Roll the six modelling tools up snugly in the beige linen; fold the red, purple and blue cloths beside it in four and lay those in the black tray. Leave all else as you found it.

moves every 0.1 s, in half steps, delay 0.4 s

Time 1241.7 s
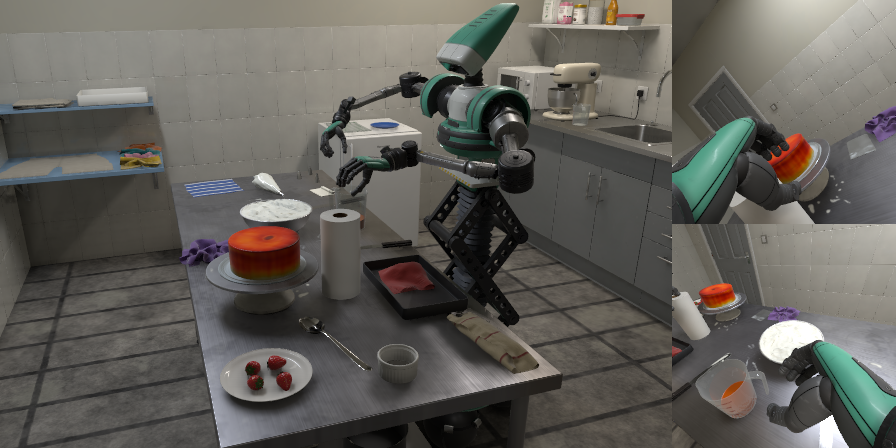C520 R500626824525574438407500462040t515519624i521575625m504575625r488574622l473576610e582573896 L497622689440577478573564526044t515483624i521424625m504424626r487423622l472421609e615603649

B507475452
B505483467
B502491484
hold
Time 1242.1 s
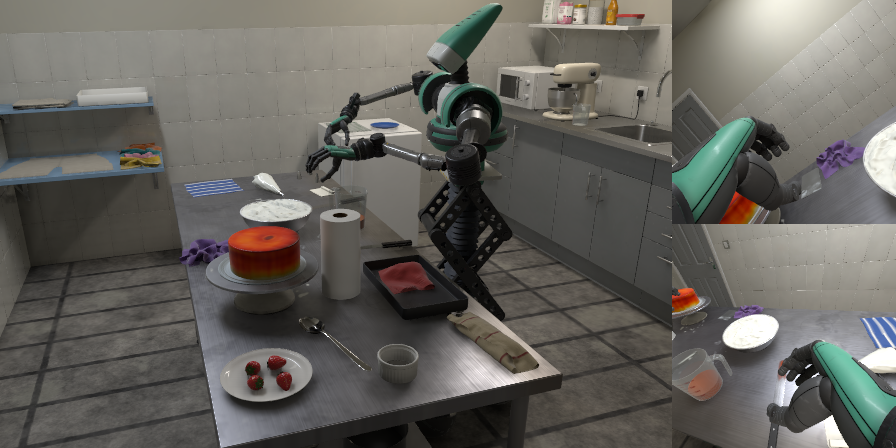C520 R504626856515574435402500478040t515519624i521575625m504575625r488574622l473576610e600573915 L479622723437577488576564513044t515483624i521424625m504424626r487423622l472421609e585603666

hold
hold
hold
hold
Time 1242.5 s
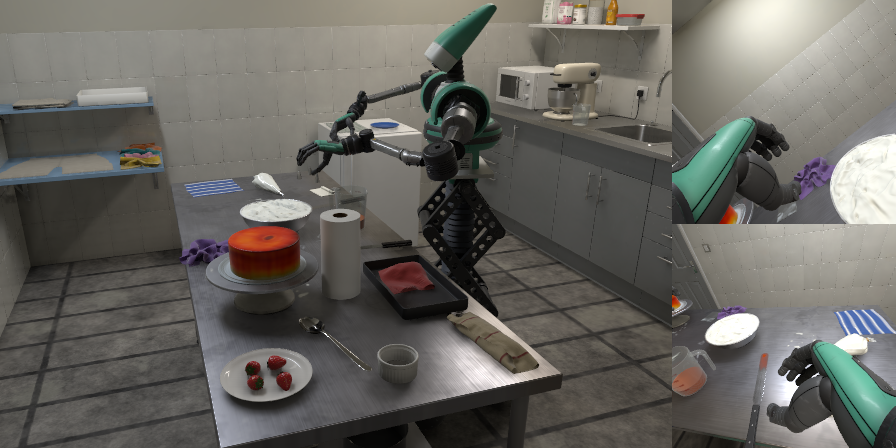C520 R508626867510574434401500484040t515519624i521575625m504575625r488574622l473576610e607573920 L474622736437577492577564509044t515483624i521424625m504424626r487423622l472421609e576603672

hold
hold
hold
hold
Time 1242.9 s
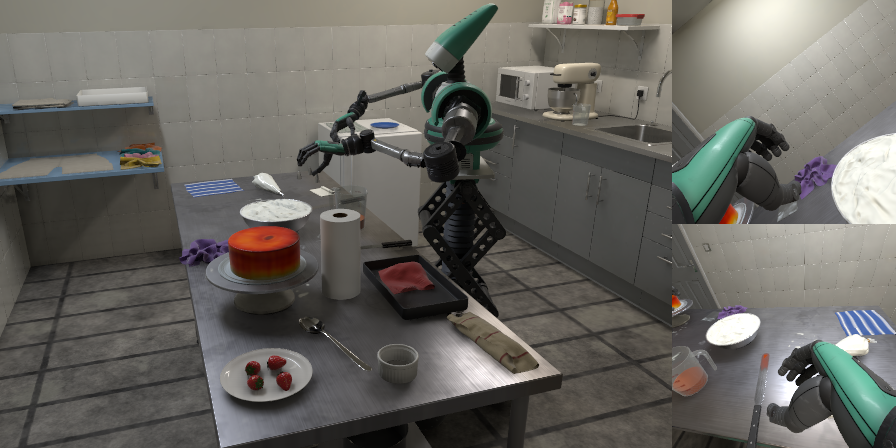C520 R508625866511574434401500484040t515519624i521575625m504575625r488574622l473576610e607573920 L474622735437577492576564509044t515483624i521424625m504424626r487423622l472421609e576603672

hold
hold
L500498500
R500498500e502502500 Le498506498
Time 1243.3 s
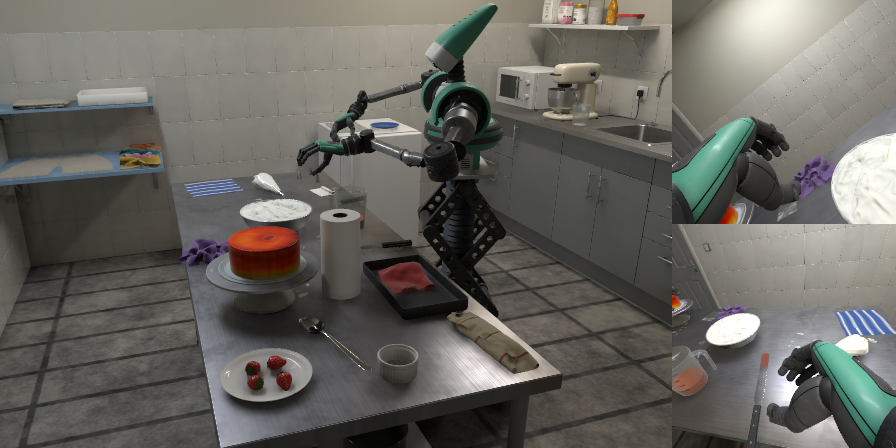C520 R508625866511574434401500484040t515519624i521575625m504575625r488574622l473576610e607573920 L474622735437577492576564509044t515483624i521424625m504424626r487423622l472421609e576603672

Re504506500
Re502506498 Le496516498
R500494500e502502498 L500494500e496516498
Re502508498 Le494520496
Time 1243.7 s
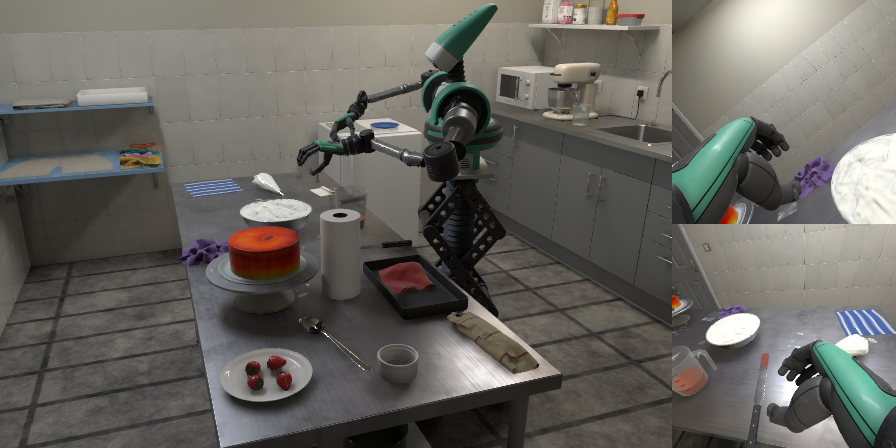C520 R508625866510574434401500484040t515519624i521575625m504575625r488574622l473576610e607573920 L474621735437577492576564509044t515483624i521424625m504424626r487423622l472421609e576603672

Re504510498 Le492520496
Re504512496 L500496500e490524496
Re504512496 Le490526496
R500498500e504516496 Le488530497
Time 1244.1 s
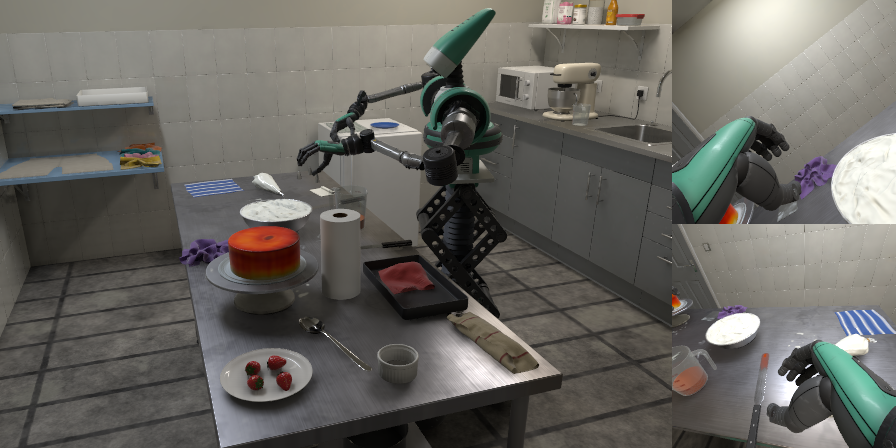C520 R508625866511575434401500484040t515519624i521575625m504575625r488574622l473576610e607575919 L475622735437577492577564509044t515483624i521424625m504424626r487423622l472421609e575607671

Re504516494 Le488532499
Re504518494 Le488534499
Re504518494 Le486530499
Re504520494 Le486532499
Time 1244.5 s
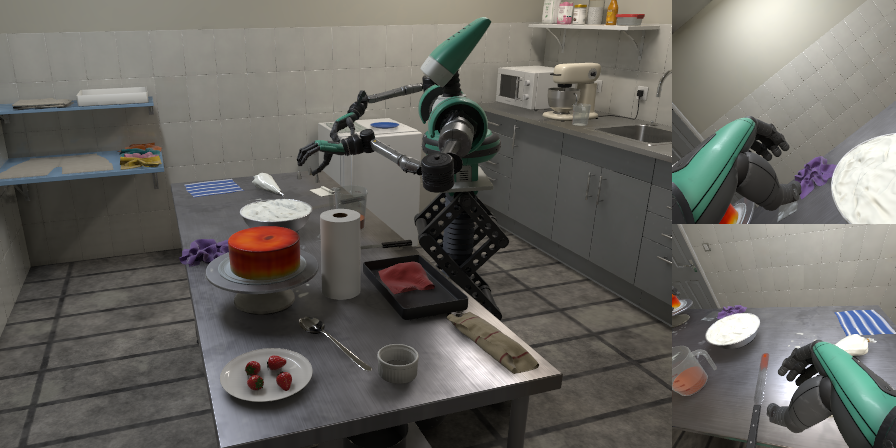C520 R508625866510575434401500484040t515519624i521575625m504575625r488574622l473576610e608577918 L474621735437577492576564509044t515483624i521424625m504424626r487423622l472421609e573612671

Re504522494 Le484532499
Re504522492 Le482534499
Re504526492 Le480536501
Re504526492 Le480538501
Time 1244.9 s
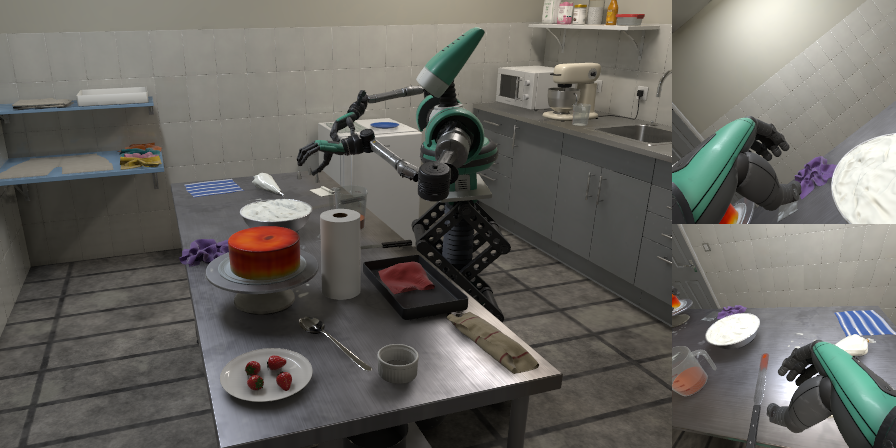C520 R508625866510575434401500484040t515519624i521575625m504575625r488574622l473576610e609581917 L475621735437577492577564509044t515483624i521424625m504424626r487423622l472421609e570619670

Re502526492 Le478536501
Re502528490 Le476538503
Re502530490 L500500500e474540503
R500500500e502530490 Le474540505
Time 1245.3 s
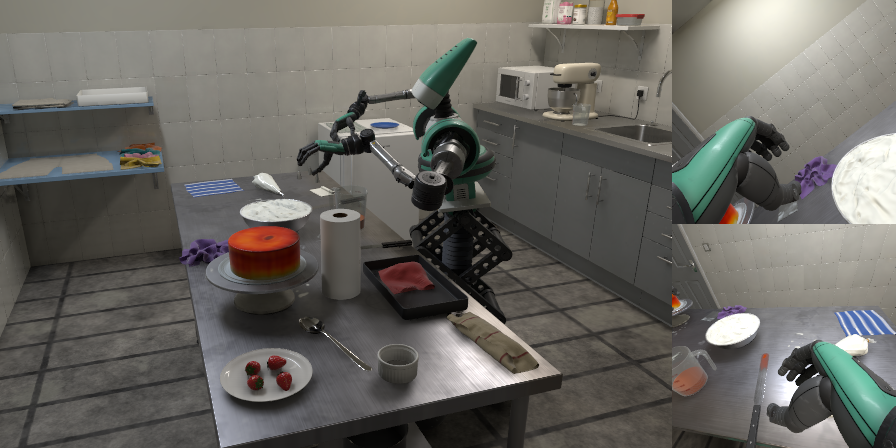C520 R508625866510575434401500484040t515519624i521575625m504575625r488574622l473576610e610586915 L474621735437577492577564509044t515483624i521424625m504424626r487423622l472421609e566627670

Re500526492 L500500500e476532505
R500500500e500520494 Le482524503
Re498516496 L500500500e486520503
R500502500 L500502500e490516502
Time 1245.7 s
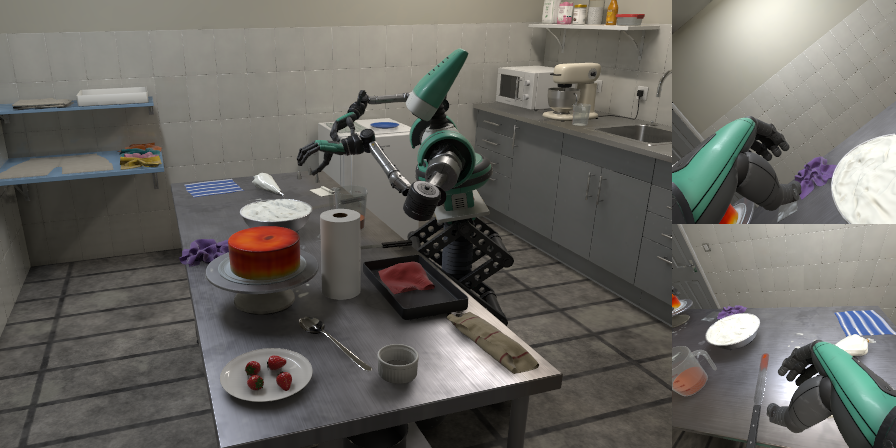C520 R508625866510575434401500484040t515519624i521575625m504575625r488574622l473576610e610592913 L474621735437577492577564509044t515483624i521424625m504424626r487423622l472421609e561635671

Le494510502
hold
hold
hold
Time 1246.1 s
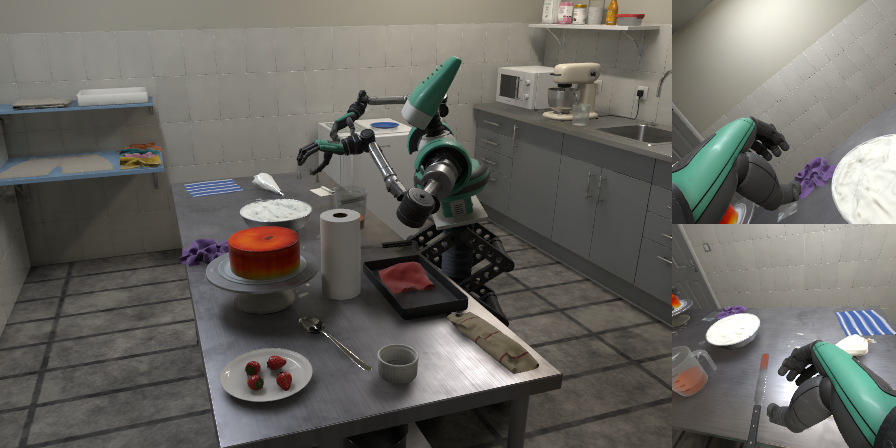C520 R508625866510575434401500484040t515519624i521575625m504575625r488574622l473576610e610595912 L474621735437577492576564509044t515483624i521424625m504424626r487423622l472421609e558639672

E512488
E538462
E569431
E590410
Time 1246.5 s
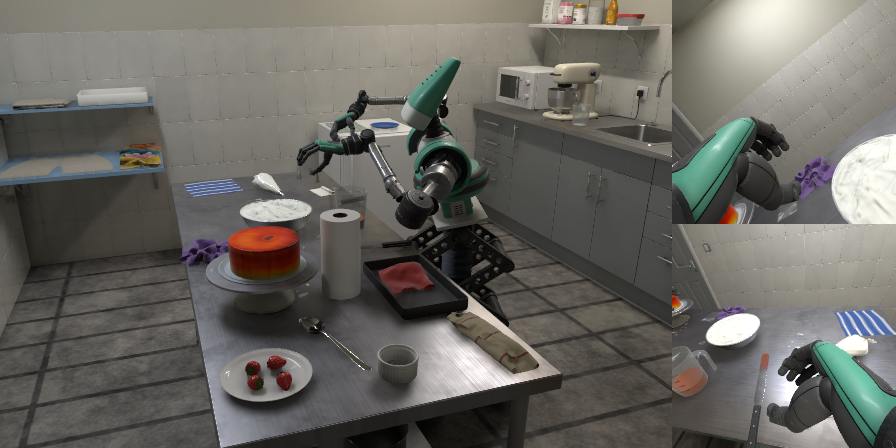C520 R508625866510574434401500484040t515519624i521575625m504575625r488574622l473576610e610596912 L474621735437577492576564509044t515483624i521424625m504424626r487423622l472421609e557640672

E589411
E566434
hold
hold
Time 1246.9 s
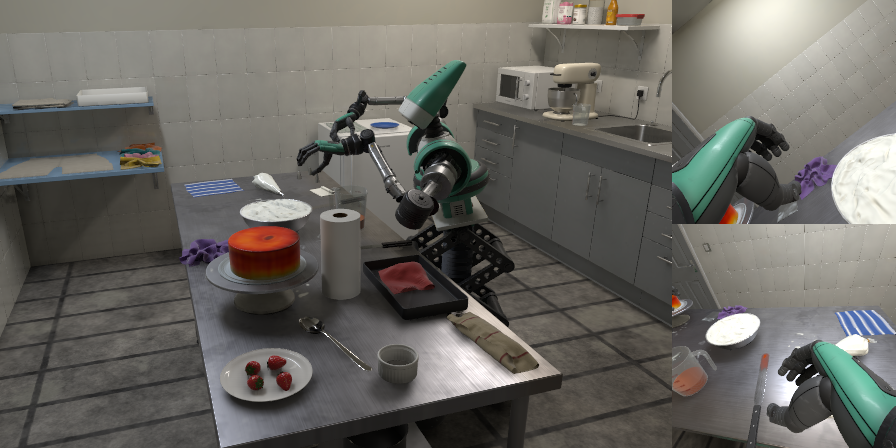C520 R508625866511574434401500484040t515519624i521575625m504575625r488574622l473576610e610596912 L474622735437577492576564509044t515483624i521424625m504424626r487423622l472421609e558640672

hold
hold
hold
hold
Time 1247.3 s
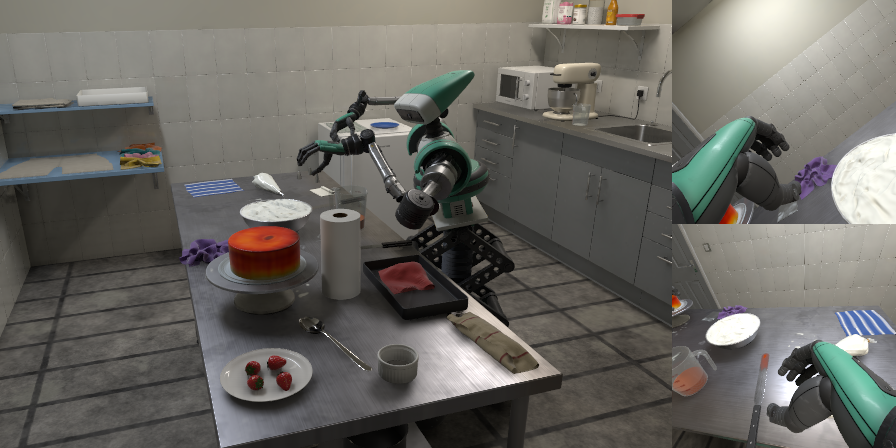C520 R508625866511574434401500484040t515519624i521575625m504575625r488574622l473576610e610596912 L474622735437577492576564509044t515483624i521424625m504424626r487423622l472421609e558640672

L496504494
L489508485502502501500
L480516470506504500500
L474522459509506499500
L465528449511508500500
L459530442513510501500
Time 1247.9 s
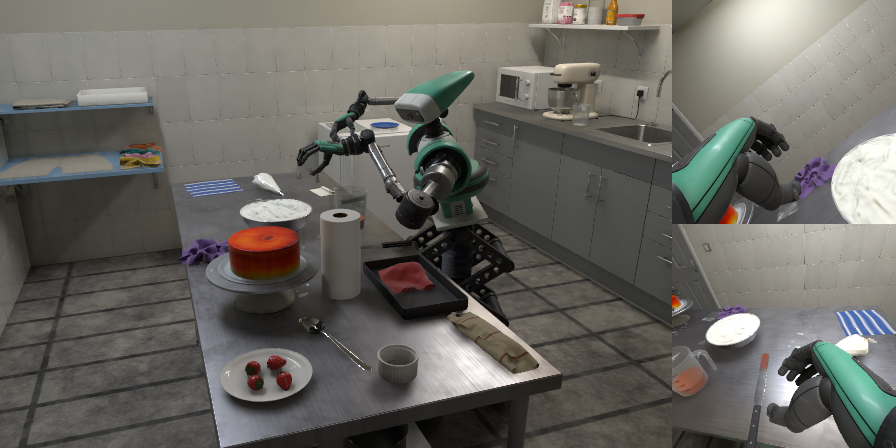C520 R508625866511574434401500484040t515519624i521575625m504575625r488574622l473576610e610596912 L474622734437577492576564509044t515483624i521424625m504424626r487423622l472421609e559639671

L458534439513510501500
L456538439513510501500
L454538438513510501500
L454536440512510503500
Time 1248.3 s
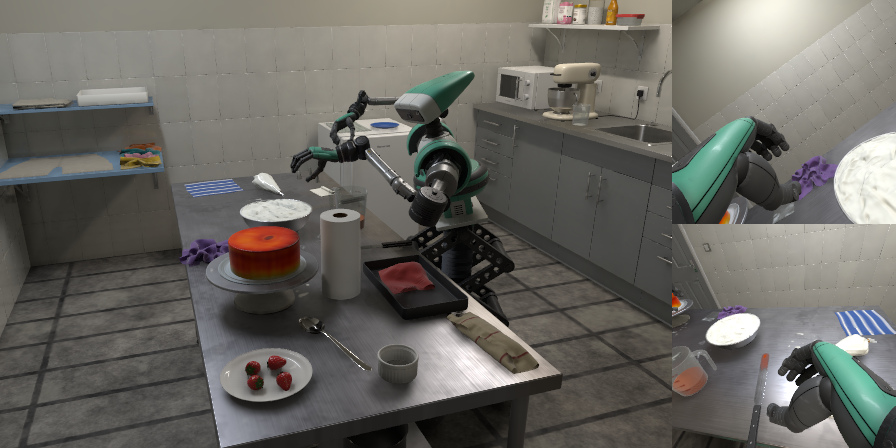C520 R508625866511574434401500484040t515519624i521575625m504575625r488574622l473576610e610596912 L467627725436577500577563509044t515483624i521424625m504424626r487423622l472421609e572632665

L455538447512508503500
L455538458511506500500
L457538469509506499500
L456536475506506500500
